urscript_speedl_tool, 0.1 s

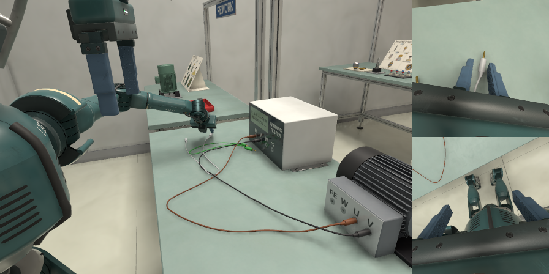R -126 77 370, 0 100 0, 3 0 -100, 110. L -16 432 1145, 17 71 69, 97 1 -25, 26. Base. Camera 469, -2 38 93, 100 6 0

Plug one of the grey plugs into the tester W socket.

speedl(in_tool([0.000, 0.000, 0.000, 0.00, 0.00, 0.00]), a=5) # right
rq_move(0) # right
speedl(in_tool([-0.014, 0.008, 0.011, -0.10, 0.01, 0.11]), a=5) # left
rq_move(195) # left
set_base([0.000, 0.000, 0.00])
